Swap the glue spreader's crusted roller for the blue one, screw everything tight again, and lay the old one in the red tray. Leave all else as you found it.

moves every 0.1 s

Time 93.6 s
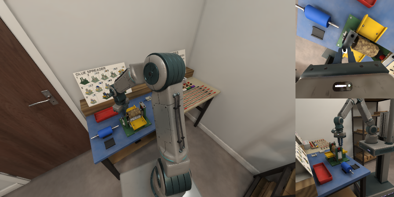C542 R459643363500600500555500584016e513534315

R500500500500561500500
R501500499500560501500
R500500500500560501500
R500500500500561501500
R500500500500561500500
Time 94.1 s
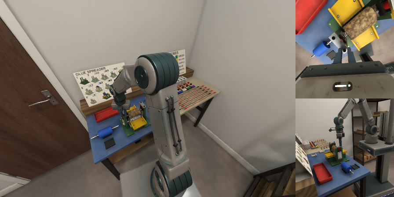C542 R459643363500600500599500487016e508533311

R500500500500561500500
R500499500500560501500
R500500500500560501500
R501500500500561501500e495500496
R500500500500561500500
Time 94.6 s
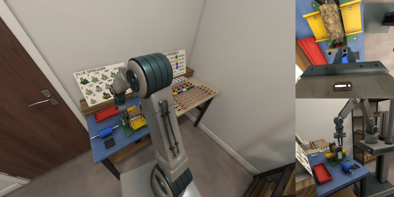C542 R459643363500600500531500405016e504532308

R500500500500561500500
R500500500500552500484
R500500500500511500500
R501500500500466500500
R501500500500443500500
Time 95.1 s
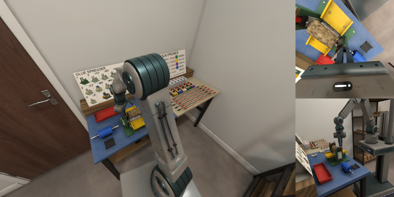C542 R459643363500600500490500400008e502532306

R501500500500439500500
R501500500500439500500
R501500500500439499500
R501500500500439499500
R501500500500439499500
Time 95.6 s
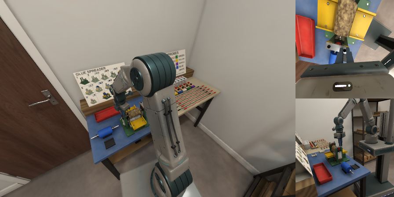C542 R459643363500600500586500448008e506532310

R501500500500439499500e511501508
R501500500500440499500
R501500500500440499500
R501500500500439499500
R501500500500439499500
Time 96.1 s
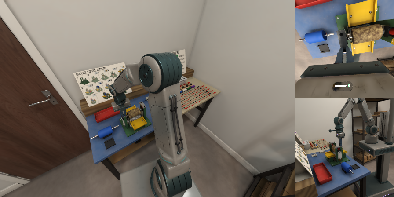C542 R459643363500600500584500555008e511533314

R501500500500439499500
R501500500500440499500
R501500500500440499500
R501500500500439499500e514504512
R501500500500439499500
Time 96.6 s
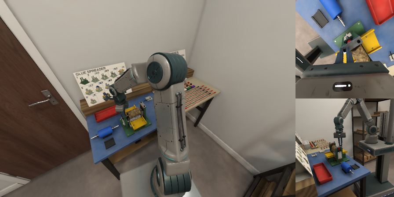C542 R459643363500600500487500599008e517535319

R501500500500439500500
R501500500500439500500
R501500500500439499500
R501500500500440499500
R501500501500440499500
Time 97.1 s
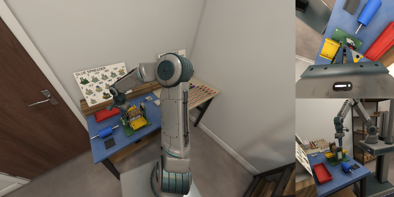C542 R459643363500600500405500531008e524538326

R501500501500444500500e518512517
R501500501500464500500
hold
hold
hold
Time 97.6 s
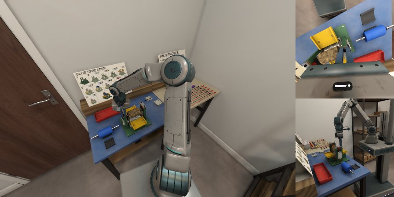C542 R459643363500600500403500477008e529541331

R501500501500525500514
R501500500500550500507
R500500500500561500500
R499500500501561500500
R500500500500561500500
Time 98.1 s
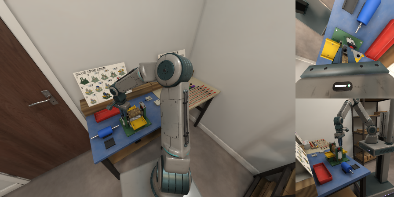C542 R459643363500600500416500554015e522537324

R500500499500561501500
R500499500500561501500
R500499500500561500500
R500500500500561500500
R500500500500560500500
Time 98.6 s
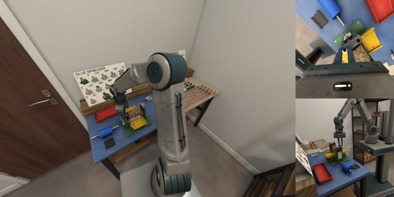C542 R459643363500600500513500599015e515534317

R500500500500560500500
R500500500500561501500
R500500500500561501500
R500500500500560500500
R500500500500560500500e493499496
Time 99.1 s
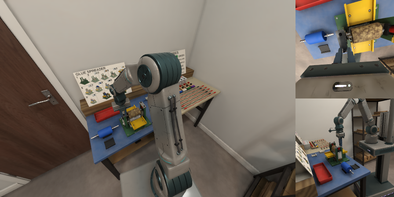C542 R459643363500600500595500532015e509533312

R500500500500561501500
R501500500500561501500
R500500500500561500500
R499500500500561500500
R500500500500561501500
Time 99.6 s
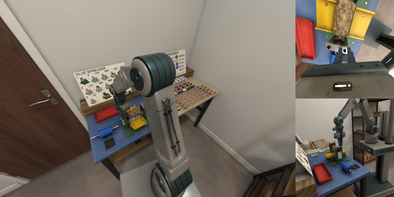C542 R459643363500600500569500428015e505533309

R501500500500560501500
R500500500500560500500
R500500500500561500500
R500500500500553500484
R501500500500511500500
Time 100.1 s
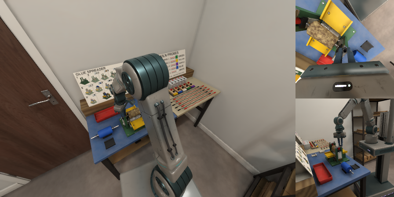C542 R459643363500600500469500405009e501533306

R500500500500466500500
R500499500500443500500
R500499500500439500500
R500499500500439500500
R500499500500439500500e511500508
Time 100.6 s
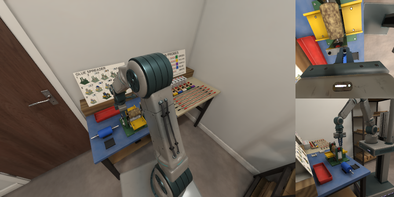C542 R459643363500600500554500416009e504532308

R500499500500439500500
R501499500500439500500
R501499500500439499500
R501499499500440499500
R501499499500440499500
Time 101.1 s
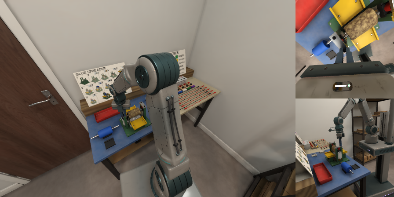C542 R459643363500600500599500513009e509533312

R501499499500439500500
R501499499500439499500
R501499500500439499500e512503510
R501499500500439499500
R501499500500440500500
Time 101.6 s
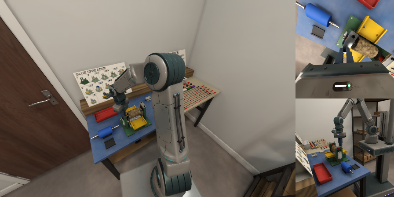C542 R459643363500600500531500595009e515534316

R501500500500440499500
R501500500500439499500
R501500500500439499500
R501500500500439500500
R501500500500439500500e517507514
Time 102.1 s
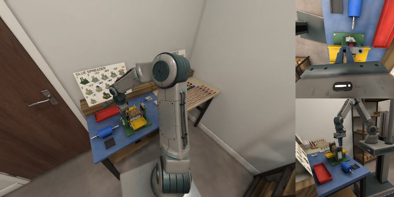C542 R459643363500600500428500569009e521536322

R501500501500440500500
R501500501500440500500
R501500501501444500500
R501500501501464500500
hold
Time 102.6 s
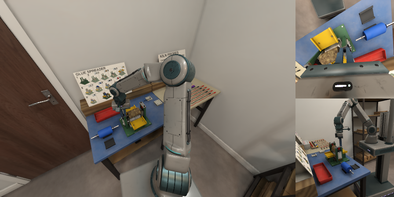C542 R459643363500600500402500479009e528541330

R500500501500498499500
hold
hold
R501500501500526501514
R501500501500551501507
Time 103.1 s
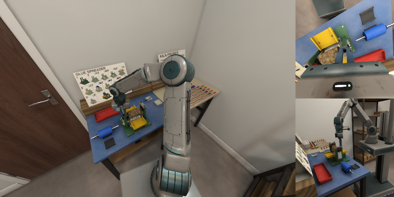C542 R459643363500600500401500490022e527540329

R499500499500561500500
R499500499500561500500
R500499500500561500500
R501499500500561500500
R500500500500560500500
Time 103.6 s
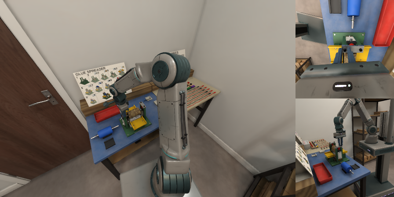C542 R459643363500600500448500586016e519535320

R500500500500560501500
R500500500500561501500e491497492
R500500500500561500500
R500500500500561500500
R500500500500560500500
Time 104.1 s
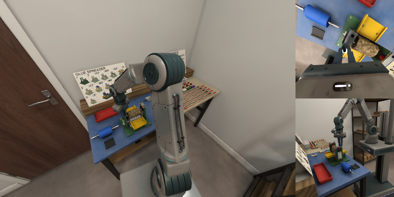C542 R459643363500600500555500584016e513534315

R500500500500560501500
R500500500500561501500
R500500500500561500500
R500500500500561500500
R500500500500561501500
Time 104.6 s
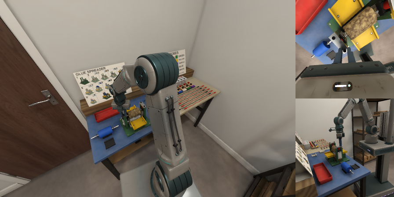C542 R459643363500600500599500487016e507533311

R501500500500560501500
R501500500500560501500
R500500500500561500500
R500500500500561500500
R500500500500561501500
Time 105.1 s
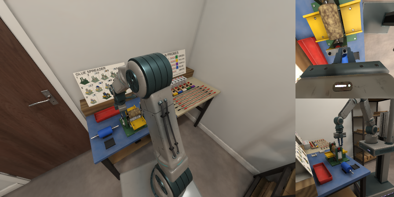C542 R459643363500600500531500405016e503532307

R500500500500561501500e495500496
R500499500500552500484
R500500500500510500500
R500500500500466500500
R500500500500444500500
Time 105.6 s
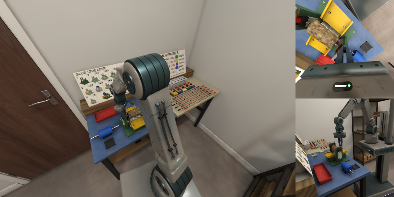C542 R459643363500600500490500401009e502532306

R500500500500439500500
R500500500500438500500
R500500500500439499500
R500500500500439499500
R500500499500439500500
